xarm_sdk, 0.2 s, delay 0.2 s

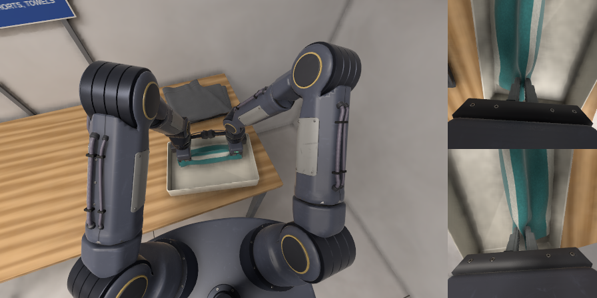R 466 -107 64, 8 0 -100, 100 0 8, 12. L 466 83 64, 8 0 -100, -100 0 -8, 10. Base. Head -8 58. Camera 42 -10 778, 52 -7 -85, -14 -99 0
right.set_servo_cartesian([466.4, -107.4, 63.9, 175.2, -0.1, 90.0])
right.set_gripper_position(95)
left.set_servo_cartesian([465.9, 82.7, 63.6, -175.3, 0.0, -89.8])
left.set_gripper_position(77)
base.move(0.0, 0.0, 0.0)
head.move(-8.0, 58.0)

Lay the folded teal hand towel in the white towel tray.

right.set_servo_cartesian([446.9, -107.2, 47.3, 178.4, -0.1, 90.2])
right.set_gripper_position(60)
left.set_servo_cartesian([445.5, 83.4, 47.1, -178.4, -0.2, -89.7])
left.set_gripper_position(46)
base.move(0.0, -0.1, 0.0)
